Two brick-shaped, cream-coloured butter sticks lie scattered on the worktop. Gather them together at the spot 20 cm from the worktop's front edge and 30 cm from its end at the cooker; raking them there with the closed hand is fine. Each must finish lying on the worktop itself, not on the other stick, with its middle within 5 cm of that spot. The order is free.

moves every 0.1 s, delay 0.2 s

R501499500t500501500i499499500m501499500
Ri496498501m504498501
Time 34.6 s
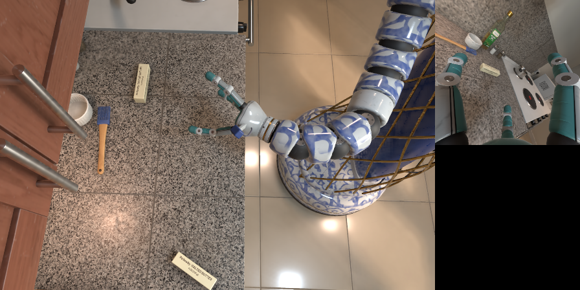C570 R497695350414507551547472584142t500418647i571541647m429541647e603686362

Rt500519506i484491505
Rt500524507i483491505m505498501
Rt500524506i483490504m504498500
Rt500525503i483490502m504497500
Rt500525501i483490501m504497500
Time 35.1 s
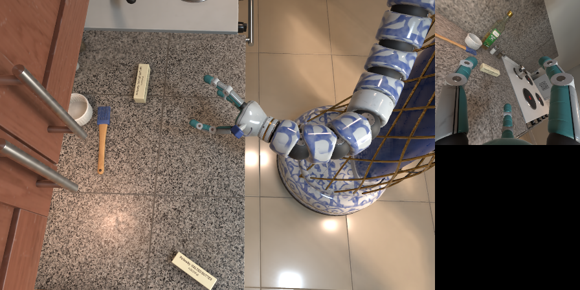C570 R497694350414507551547472583116t500441653i554532652m435538648e603686362

Rt500525499i483490500m505497500
Rt500524497i484490499m505497500
Rt500519496i484491498m505497500
Rt500515495i484491497m505497500
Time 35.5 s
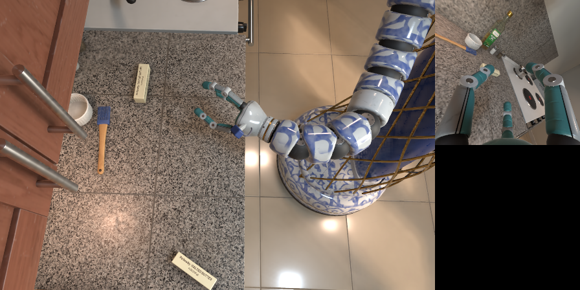C570 R497694350414507551547472583081t500467654i537521652m440535648e603686362

Rt500511494i485492496m505497499
Rt500506496i487492496m505497499
Rt500503498i489494497m505498499
hold
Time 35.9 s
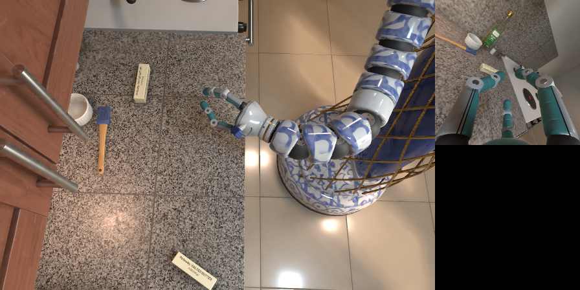C570 R497694350414507551547472584049t500487648i519511649m446531647e603686362

hold
hold
hold
hold
R501493493492500501500
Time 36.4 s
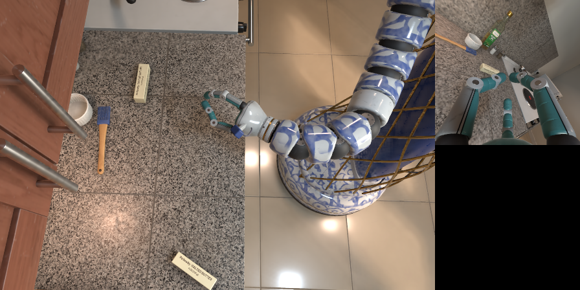C570 R497694350414507551547472583039t500488647i510506647m450530647e603686362

R500486484483500502500
R500478476473501503500
R499474471468502503500
R499472469465503503500
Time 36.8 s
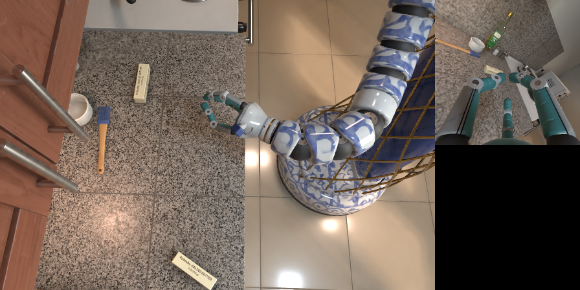C570 R496692347414512550547483586038t500488647i510506647m450530647e603684360

R499474468465504502500
R499475467465505502500
R498475466465506502500
R497474466465508501500
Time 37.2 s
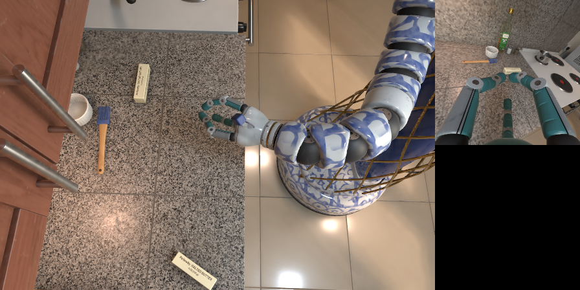C570 R496683335415530544551523583038t500488647i510506647m450530647e602673351

R498475465465509500500e488464477
R498477466465510500500
R498477464466511499500
R498478464466512498500
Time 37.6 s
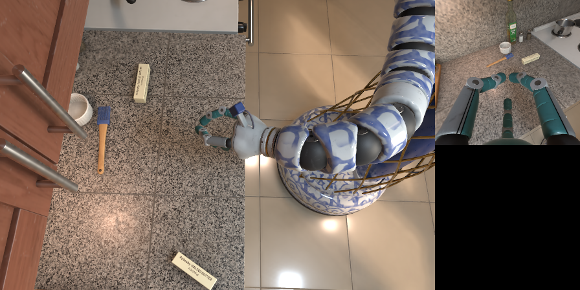C570 R494675322419546536558556559038t500488647i510506647m450530647e599659342

R498479463467513497500
R497479464467514497500
R498480463467515496500
R499483463468516495500
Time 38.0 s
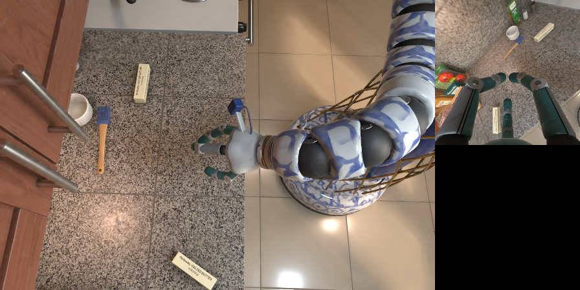C570 R493667308424560526565573521038t500488647i510506647m450530647e593646335

R498483463468517494500
R498485462469517493500
R497486462469518492500
R497486461470518492500
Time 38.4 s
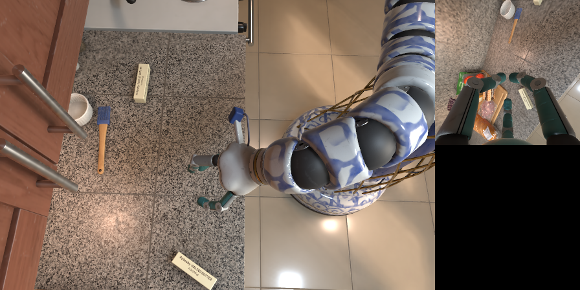C570 R492662294432572514569569478038t500488647i510506647m450530647e584633331

R498489461470519490500
R498490461471520489500
R498491461471520488500
R498494461473521488500
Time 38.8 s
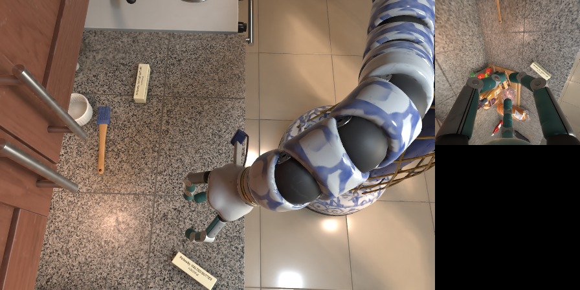C570 R491657279441581501564547439038t500488647i510506647m450530647e573621329

R498495461474521487500
R499496465477519487500
R499497471480515489500
R500499483487509493500
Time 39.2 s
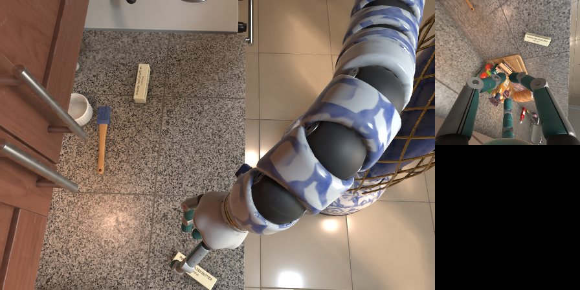C570 R490656264452587488548514413038t500488647i510506647m450530647e561610327

R500499493
hold
R501499500
R501499500500500500500
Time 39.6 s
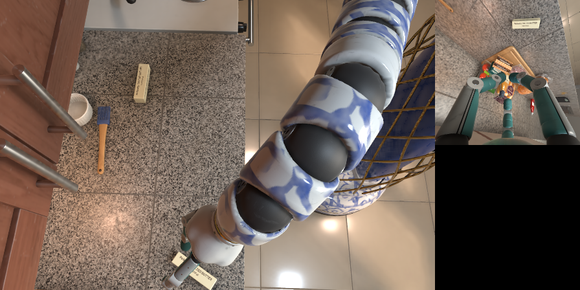C570 R489655258457588480538498408038t500488647i510506647m450530647e555606327

hold
hold
hold
R501501501
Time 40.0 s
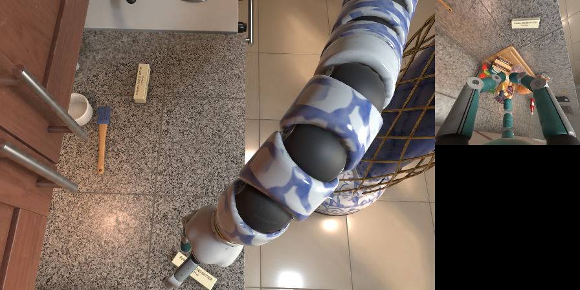C570 R489655258457588480538498408038t500488647i510506647m450530647e555606327

R501506501e501509499
R501512501e500515500
R502518501e500521500
R501522501e500524500
R501527501e500528500
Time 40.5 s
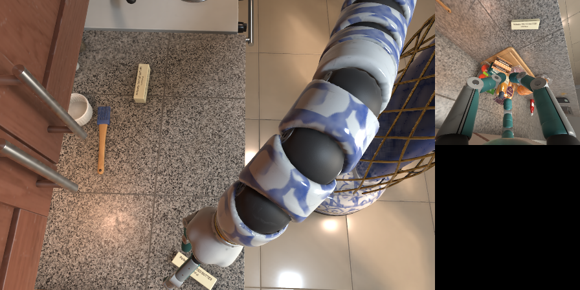C570 R489659258457588480538498408038t500488647i510506647m450530647e555608327

R501531501e500531501
R501531501e500530501
R501528501e500528500
R501525501e500526500
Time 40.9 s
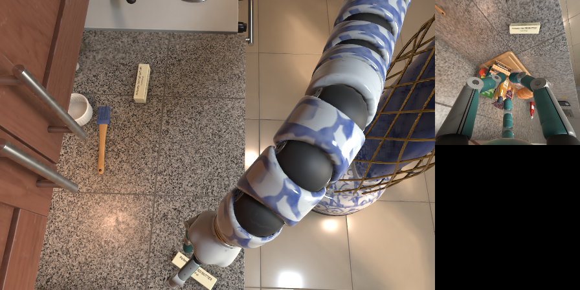C570 R489669258457588480538498408038t500488647i510506647m450530647e555618327

R502524501e500525500
R502523501e499524500
R501524501e499525500
R501525500e499526500
